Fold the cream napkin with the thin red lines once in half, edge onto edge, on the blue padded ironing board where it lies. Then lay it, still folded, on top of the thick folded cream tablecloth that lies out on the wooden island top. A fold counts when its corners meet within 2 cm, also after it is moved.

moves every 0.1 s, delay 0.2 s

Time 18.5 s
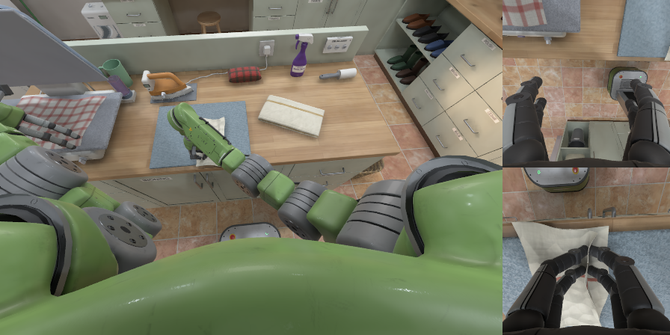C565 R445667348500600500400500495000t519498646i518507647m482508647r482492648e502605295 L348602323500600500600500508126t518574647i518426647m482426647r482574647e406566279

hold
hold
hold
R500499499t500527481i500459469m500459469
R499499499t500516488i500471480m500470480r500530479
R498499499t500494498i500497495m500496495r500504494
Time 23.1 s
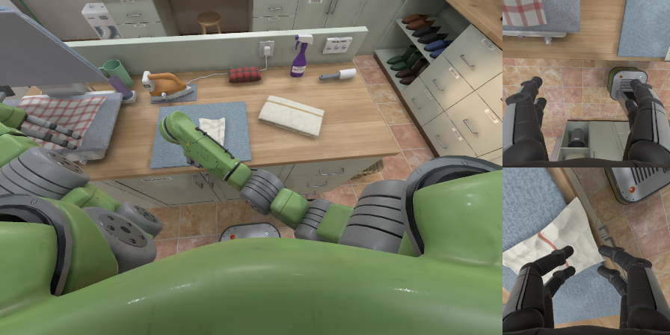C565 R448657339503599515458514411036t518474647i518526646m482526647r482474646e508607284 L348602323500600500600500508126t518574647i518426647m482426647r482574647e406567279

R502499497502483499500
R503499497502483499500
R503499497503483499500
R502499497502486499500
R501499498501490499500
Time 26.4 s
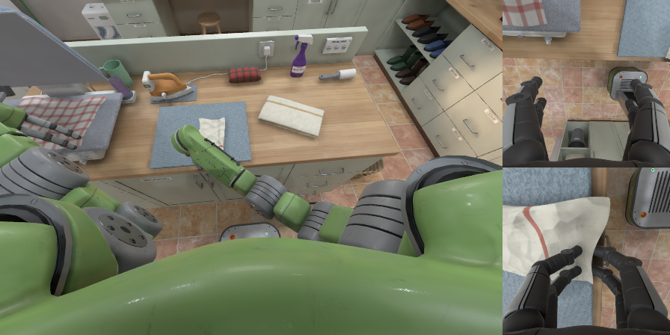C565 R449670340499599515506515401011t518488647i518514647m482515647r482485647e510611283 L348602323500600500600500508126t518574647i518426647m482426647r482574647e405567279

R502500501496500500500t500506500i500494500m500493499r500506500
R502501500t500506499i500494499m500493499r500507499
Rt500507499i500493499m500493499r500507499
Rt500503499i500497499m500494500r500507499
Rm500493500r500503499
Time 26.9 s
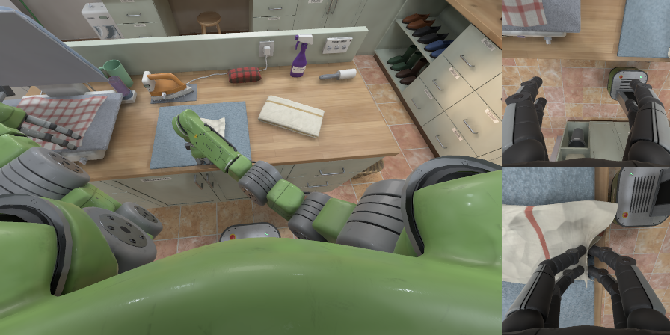C565 R449669342499600500506500400001t518493648i518510648m482508647r482489648e507606290 L348602323500600500600500508126t518574647i518426647m482426647r482574647e406567279

Rt500515492i500480490m500482490r500520490
Rt500526485i500466479m500468478r500534479
Rt500533478i500456468m500458466r500545467
Rm500458467
R501499499r500543468
R501489502r500543469
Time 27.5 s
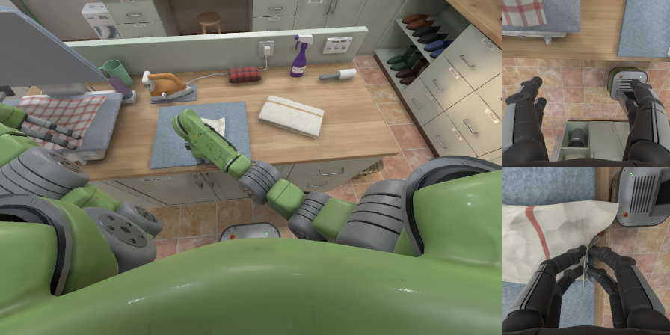C565 R449669342499600500506500400000t518495647i518509647m482506648r482490647e507606290 L348602323500600500600500508126t518574647i518426647m482426647r482574647e406567279

R501475506
R500461510
R500453513
R500450518
R500452521
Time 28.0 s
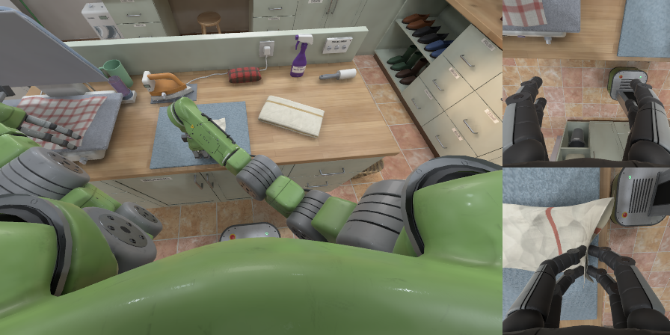C565 R448656346499600500506500400000t518495647i518508647m482506648r482491647e506601292 L348602323500600500600500508126t518574647i518426647m482426647r482574647e406567279

R500453524
R501454526
R501455528
R501455529
R504457531501500500500e491463526
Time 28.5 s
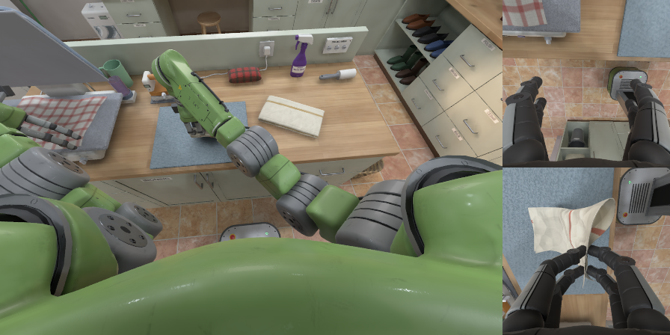C565 R448633357500600500506500400000t518495647i518508647m482506648r482491647e502583302 L348602323500600500600500508126t518574647i518426647m482426647r482574647e406567279

R507461533502499500500
R511465536504496502500
R513470537505494503500e504477520
R515478534505494503500e506485518
R514484528505495503500
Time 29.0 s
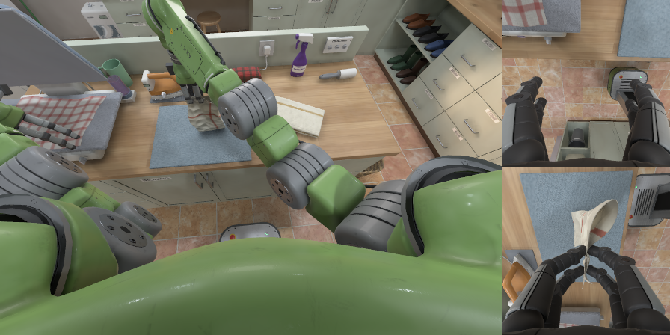C565 R451609378499600503510503401000t518495647i518508647m482506648r482491647e499562315 L348601323500600500600500508126t518574647i518426647m482426647r482574647e406566278

R511489520504496502500i500458469
R508493513503497501500
R505496505
R503498500501500501500
hold
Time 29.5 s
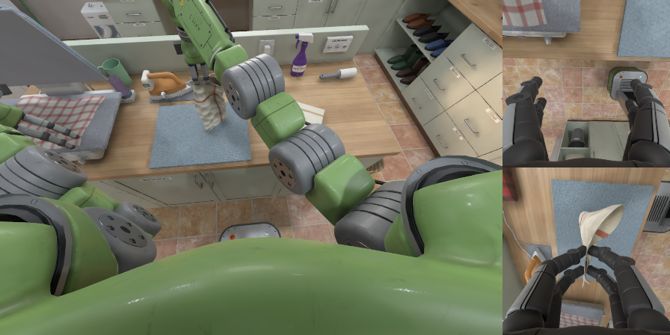C565 R456603390495600508518509402000t518496647i518508647m482506648r482491647e502555321 L348601322500600500600500508126t518574647i518426647m482426647r482574647e406566278

hold
R502499497
hold
hold
hold
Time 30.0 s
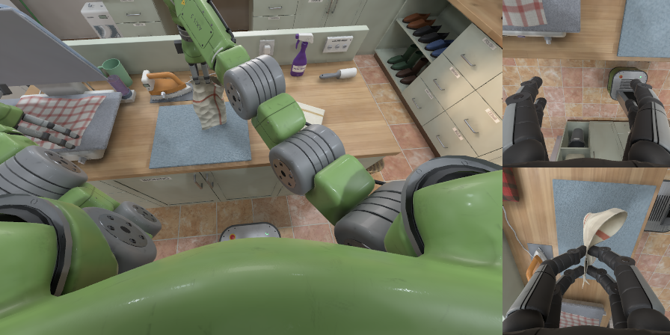C565 R456602391494599509518510402000t518496647i518508647m482506648r482491647e502555322 L348601323500600500600500508126t518574647i518426647m482426647r482574647e406566278

hold
hold
hold
hold
hold
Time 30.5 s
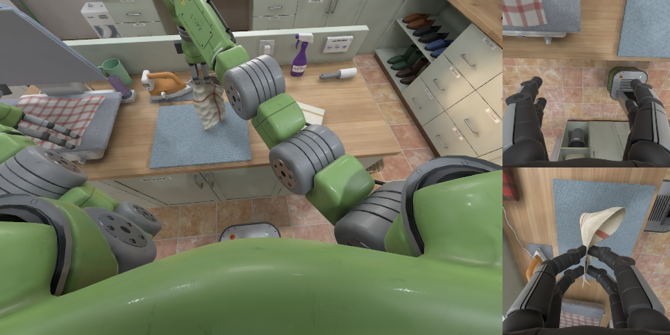C565 R456602391494599509518510402000t518496647i518508647m482506648r482491647e502555322 L348601323500600500600500508126t518574647i518426647m482426647r482574647e406566278

hold
hold
hold
hold
hold
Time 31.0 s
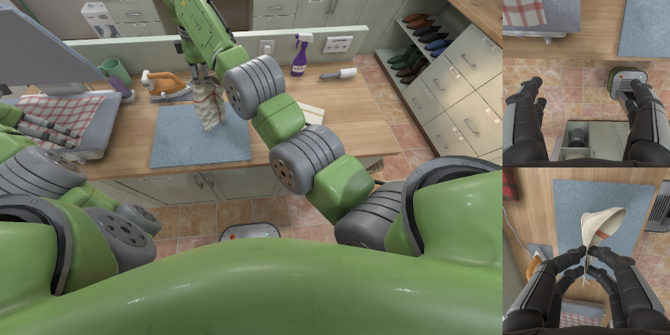C565 R456602391494599509518510402000t518496647i518508647m482506648r482491647e502555322 L348601323500600500600500508126t518574647i518426647m482426647r482574647e406566278

hold
hold
hold
hold
hold
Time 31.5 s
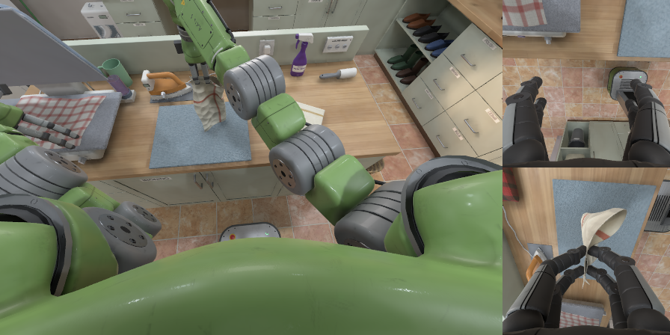C565 R456602391494599509518510402000t518496647i518508647m482506648r482491647e502555322 L348601323500600500600500508126t518574647i518426647m482426647r482574647e406566278

R506499502501496500500
R512498507502491499500
R517498511503487498500
R521498515505484498500
R523497517505482499500t501531479
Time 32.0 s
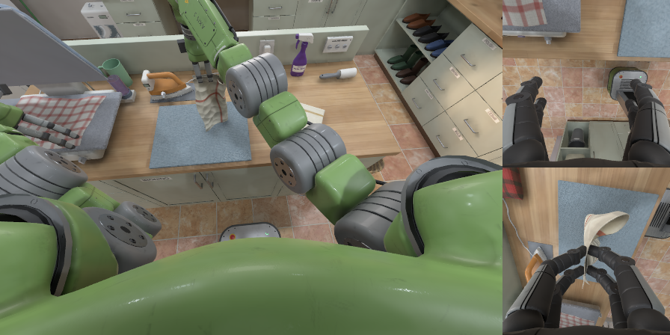C565 R459602394495599510527511404000t518496647i518508647m482506648r482491647e504555322 L348601323500600500600500508126t518574647i518426647m482426647r482574647e406566278

R522498516505482498500
R522497516506482498500
R522498516505482498500e510505507
R522498516505482498500e511506508 Le498500502
R521499515505482498500
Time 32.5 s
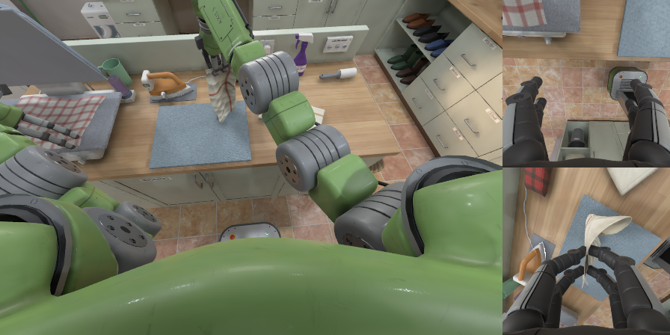C565 R469601403494598517554518418000t517496647i518508647m482506648r482491647e509555325 L348601322500600500600500508126t518574647i518426647m482426647r482574647e406566278

R522500515506482498500
R523500514506483498500
R529503517505485497500
R536506520504487496500
R540509520504488496500
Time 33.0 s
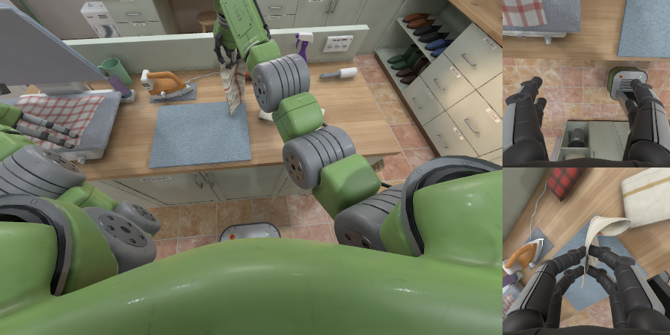C565 R482601413491597524581521445000t517496647i518508647m482506647r482491647e516558328 L348600322500600500600500508126t518574647i518426647m482426647r482574647e406565278

R542512518504489496500
R544514513503491496500
R545516506500493496500
R544518498496496496500
R543520491492498496500
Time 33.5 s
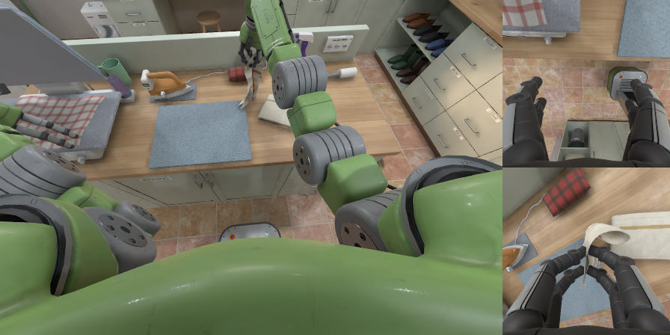C565 R504608423493596528592517464000t517496647i518508647m482506647r482491647e527561331 L348600322500600500600500508126t518574647i518426647m482426647r482574647e405565278

R542521487490500497500
R541522485491500497500
R541523484493500498500
R541524483495500499500
R540524484496500499500
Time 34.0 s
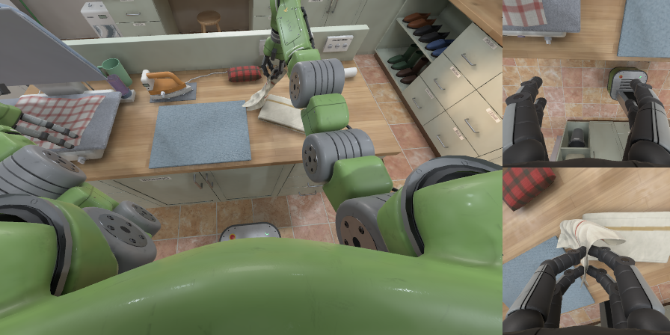C565 R525618419498599514593507464000t517496647i518508647m482506647r482491647e537563333 L348600322500600500600500508126t518574647i518426647m482426647r482574647e405565278

R539525484496500499500
R539526485496500499500
R539526485496500499500
R539526485496500499500
R539526485496500499500
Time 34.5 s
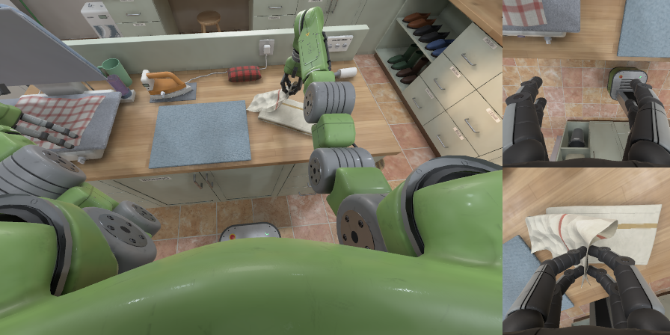C565 R546632411499600506593503464000t517496647i518508647m482506647r482491647e547573329 L348600322500600500600500508126t518574647i518426647m482426647r482574647e405565278

R538526485497500499500
R538527485
R538527485
R537527486
R532524488
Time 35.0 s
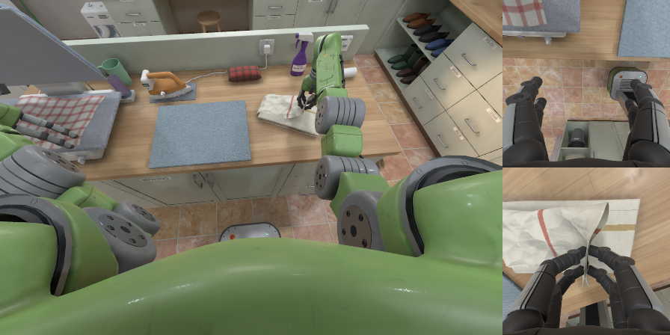C565 R569649402500600500593500463000t517496647i518507647m482506647r482491647e557581326 L347600322500600500600500508126t518574647i518426647m482426647r482574647e405565278

R526520489
R519514492
R514511493
R507505496
hold
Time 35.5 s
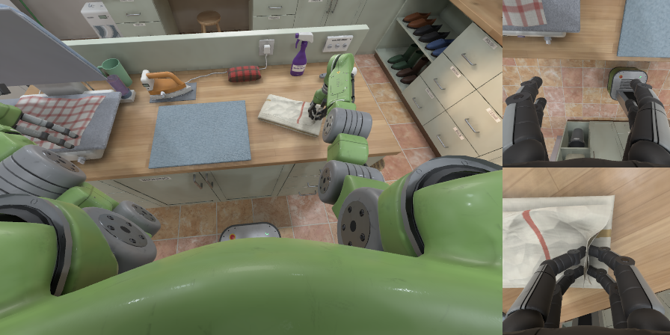C565 R583660397500600500593500464000t517496647i518507647m482506647r482491647e564588322 L347600322500600500600500508126t518574647i518426647m482426647r482574647e405565278

R501500498
hold
hold
R502500498t502530480i500460471m500460470r500541471
R504500498t502514490i500476485m500476484r500525484
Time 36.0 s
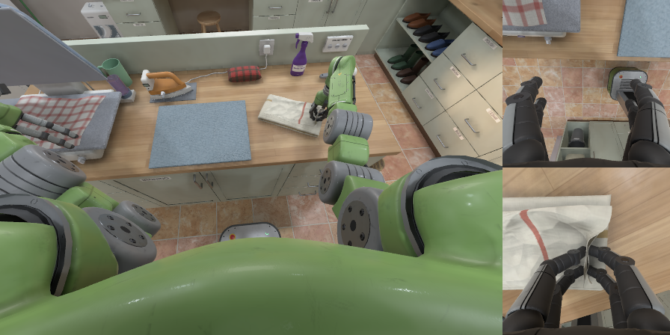C565 R584661397500600500593500464000t517496647i518507647m482506647r482491647e565589322 L348600323500600500600500508126t518574647i518426647m482426647r482574647e405565279

R505500497t502490498i500504497m500506497r500497497
R505500497t501477499i500521499m500523499r500480499
R504499497t501475500i500525500m500526500r500477500
R504498497t500482501i500521502
R505497497t500494501i500509501m500509501r500492501
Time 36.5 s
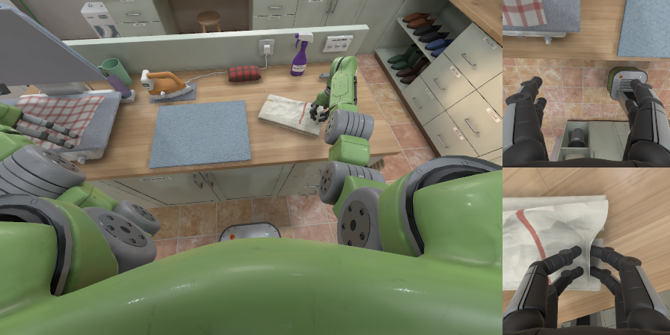C565 R586661396500600500593500464020t518480646i518517645m482517646r482482645e566589321 L347600323500600500600500508126t518574647i518426647m482426647r482574647e405565278

R505497497m500501500
R505494497t500501500i500499500
R505491497i500499500r500501500
R506488497
R506486496
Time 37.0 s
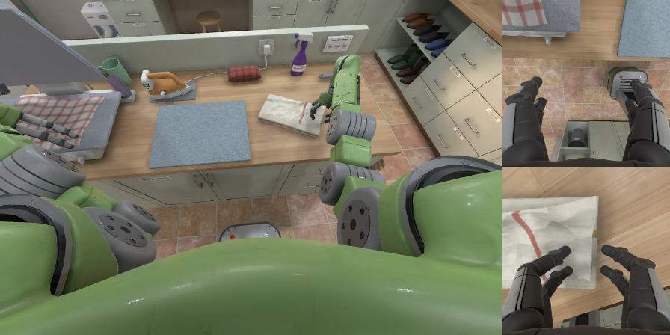C565 R588660395500600500593500464045t518469647i518531647m482531646r482469647e567589321 L347600322500600500600500508126t518574647i518426647m482426647r482574647e405565278

R504485497
R499487498
R485495499
R472504500
R470512500
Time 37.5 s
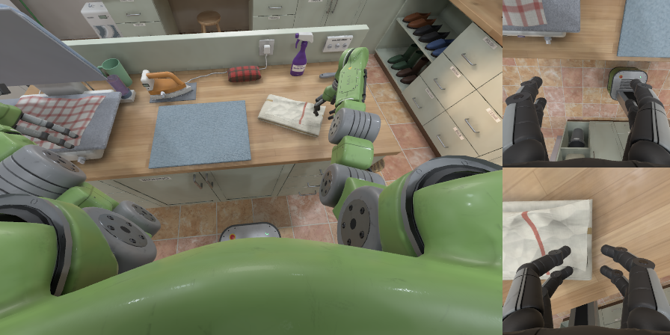C565 R590653394500600501593500464044t518470647i518530647m482530646r482470647e567586320 L347600323500600500600500508126t518574647i518426647m482426647r482574647e405565278

R475515500
R488518498
R501516497
R504510497
R503501498
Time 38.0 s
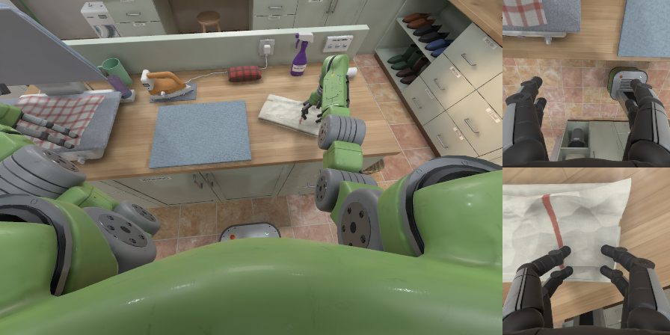C565 R578660395501600500593499464044t518470647i518530647m482530646r482470647e562591319 L348600323500600500600500508126t518574647i518426647m482426647r482574647e405565278

R501492498
R501483498
R504471493
R507460487
R509456483
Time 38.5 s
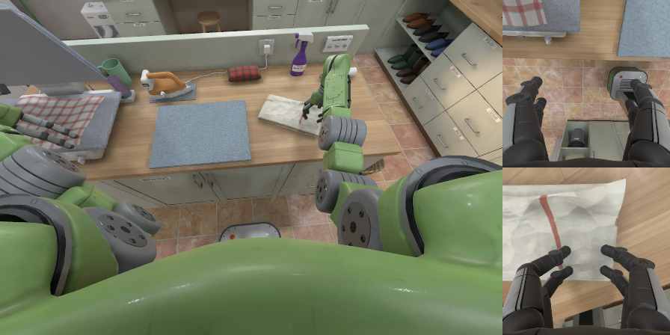C565 R578657394500600500593500464044t518470647i518530647m482530646r482470647e562591318 L347600322500600500600500508126t518574647i518426647m482426647r482574647e405565278

R510456483
R509461486
R507468489
R506477491
R504484493
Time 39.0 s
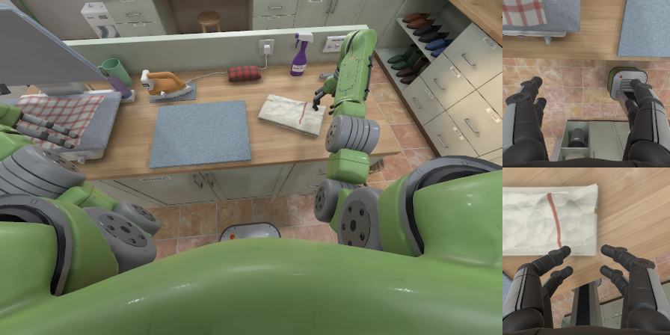C565 R582635387500600501593500464044t518470647i518530647m482530646r482470647e563584313 L347600323500600500600500508126t518574647i518426647m482426647r482574647e405565279

R502491496
hold
hold
hold
hold
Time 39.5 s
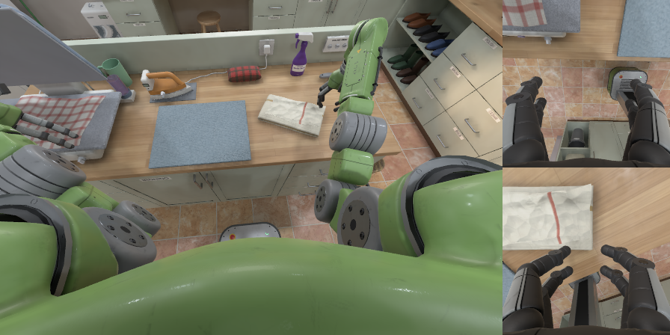C565 R584629385500600500593500464044t518470647i518530647m482530646r482470647e564580311 L347600323500600500600500508126t518574647i518426647m482426647r482574647e405565279

hold
hold
R500499499
hold
hold
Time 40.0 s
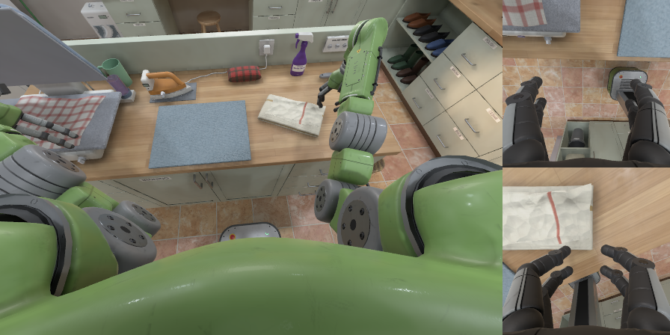C565 R584629385500600500593500464044t518470647i518530647m482530646r482470647e564580311 L347600323500600500600500508126t518574647i518426647m482426647r482574647e405565278

hold
hold
hold
hold
hold
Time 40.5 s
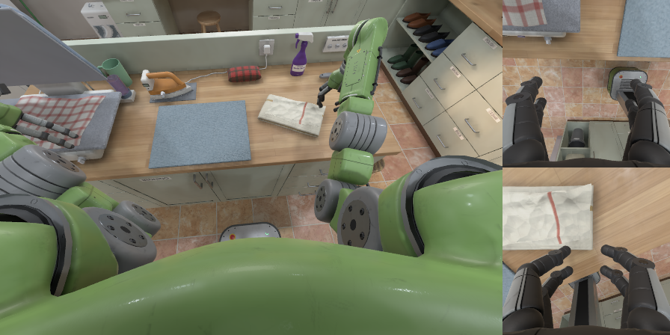C565 R583629385500600500593500464044t518470647i518530647m482530646r482470647e563580311 L347600323500600500600500508126t518574647i518426647m482426647r482574647e405565278

done
